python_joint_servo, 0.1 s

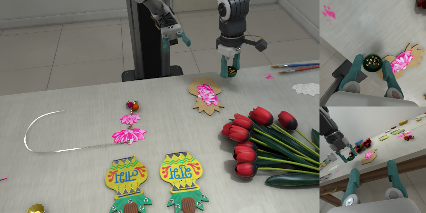R joints -7 94 35 110 3 -112 -25, 403 52 807, 100 7 -7, 6 -99 -16, 64. L joints -14 62 -20 80 23 35 21, 565 190 806, 12 7 -99, 56 -83 1, 43. Torso joints 661. Camera 1174 -99 1311, -69 7 -72, 14 99 -3
right.servo_j([-0.129, 1.638, 0.614, 1.922, 0.053, -1.960, -0.433])
right.gripper.move(0.064)
left.servo_j([-0.249, 1.088, -0.350, 1.391, 0.397, 0.605, 0.374])
left.gripper.move(0.043)
torso.move(0.661)

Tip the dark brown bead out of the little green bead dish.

right.servo_j([-0.271, 1.623, 0.522, 1.882, 0.152, -2.007, -0.445])
left.servo_j([-0.233, 1.041, -0.291, 1.462, 0.359, 0.553, 0.221])
left.gripper.move(0.041)
torso.move(0.662)
